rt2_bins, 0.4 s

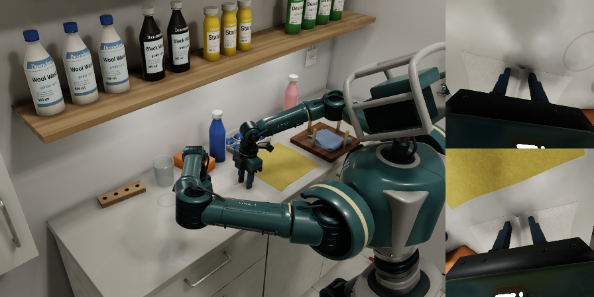R 508 36 14, 1 6 -100, -100 9 0, 36. L 520 236 14, 0 -6 -100, 100 -6 0, 39. Base. Camera -288 839 916, 63 -55 -56, -66 -75 0

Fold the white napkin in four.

0 128 128 128 128 129 128 214 128 128 128 128 128 128 200 128 128 128
